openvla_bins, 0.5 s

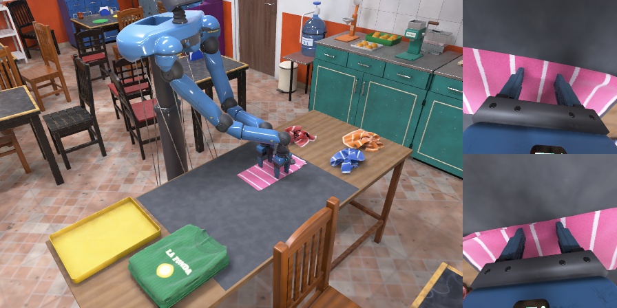R 276 107 1916, 3 83 56, -79 37 -49, 63. L 195 50 2006, 5 84 55, 79 -37 49, 62. Base. Camera 1981, -3 -83 -56

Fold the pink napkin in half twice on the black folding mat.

128 129 129 128 128 127 150 128 130 129 128 128 128 142 128 128 128
